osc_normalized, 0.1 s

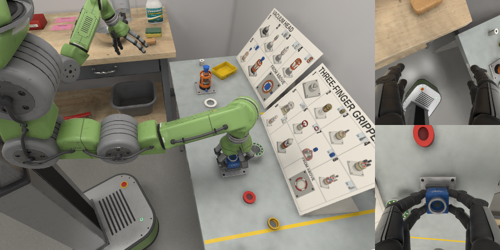R 495 -358 54, 11 4 -99, -90 42 -9, 38, tips 18 -27 146, 18 27 146, -18 27 146, -18 -27 146. L 457 353 138, 35 -3 -94, 59 -77 25, 126, tips 18 74 147, 18 -74 147, -18 -74 147, -18 74 147. Base. Camera 152 -595 690, 36 54 -76, 83 -56 0

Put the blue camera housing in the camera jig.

[0.003, 0.000, -0.019, -0.022, 0.046, -0.001, 0.63, 0.000, 0.000, 0.000, 0.000, 0.000, 0.000, 0.000, 0.000, 0.000, 0.000, 0.000, 0.000, 0.002, 0.001, -0.001, 0.000, 0.000, 0.000, -1.00, 0.000, 0.000, 0.000, 0.000, 0.000, 0.000, 0.000, 0.000, 0.000, 0.000, 0.000, 0.000, 0.000, 0.000, 0.000]
